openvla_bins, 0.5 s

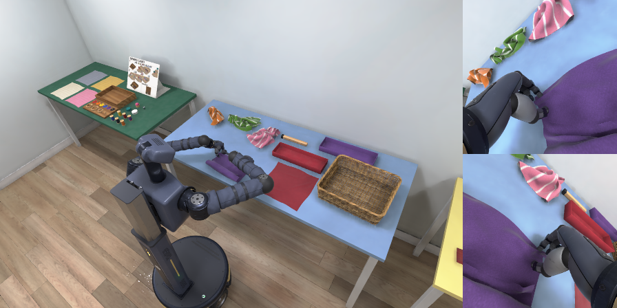R 93 93 1816, 10 72 68, 64 -57 51, 12, tips 15 28 125, 15 65 126, 6 44 74, -10 40 66, -22 39 60. L -75 1 1938, 10 72 69, -60 60 -53, 11, tips 15 -28 124, 15 -65 126, 6 -44 74, -10 -41 66, -21 -39 60. Base. Camera 1336, -10 -72 -69

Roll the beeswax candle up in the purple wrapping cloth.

128 127 127 128 128 128 2 128 134 128 129 121 128 128 128 128 128 128 128 128 128 128 128 129 129 128 128 128 0 128 124 128 129 133 128 128 128 128 128 128 128 128 128 128 128 128 128
